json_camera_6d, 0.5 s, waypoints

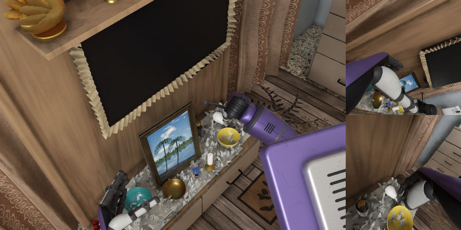R 289 13 1775, -11 55 83, 46 -71 53, 10, tips 27 65 218, 42 102 220, 11 100 220, -18 70 114, -37 69 103. L -138 280 1274, 63 -71 32, 70 34 -63, 168, tips 26 18 216, 37 -182 218, 7 -183 219, -22 -184 213, -49 -181 180. Camera 1494, -7 -65 -76
{"right": {"position": [0.289, 0.013, 1.775], "rotation": [-0.879, -0.443, 0.175, 0.464, -0.711, 0.529], "gripper": 0.010, "thumb": [0.027, 0.065, 0.218], "index": [0.042, 0.102, 0.220], "middle": [0.011, 0.100, 0.220], "ring": [-0.018, 0.070, 0.114], "little": [-0.037, 0.069, 0.103]}, "left": {"position": [-0.138, 0.280, 1.274], "rotation": [-0.338, -0.617, -0.711, 0.700, 0.340, -0.628], "gripper": 0.168, "thumb": [0.026, 0.018, 0.216], "index": [0.037, -0.182, 0.218], "middle": [0.007, -0.183, 0.219], "ring": [-0.022, -0.184, 0.213], "little": [-0.049, -0.181, 0.180]}}

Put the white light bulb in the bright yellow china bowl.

{"right": {"position": [0.282, 0.034, 1.779], "rotation": [-0.627, -0.746, 0.224, 0.762, -0.528, 0.375], "gripper": 0.062, "thumb": [0.026, 0.038, 0.217], "index": [0.042, 0.126, 0.220], "middle": [0.011, 0.126, 0.220], "ring": [-0.017, 0.070, 0.115], "little": [-0.036, 0.069, 0.104]}, "left": {"position": [-0.138, 0.280, 1.274], "rotation": [-0.337, -0.617, -0.711, 0.700, 0.341, -0.627], "gripper": 0.168, "thumb": [0.026, 0.018, 0.216], "index": [0.037, -0.182, 0.218], "middle": [0.007, -0.183, 0.219], "ring": [-0.022, -0.184, 0.213], "little": [-0.049, -0.181, 0.180]}}
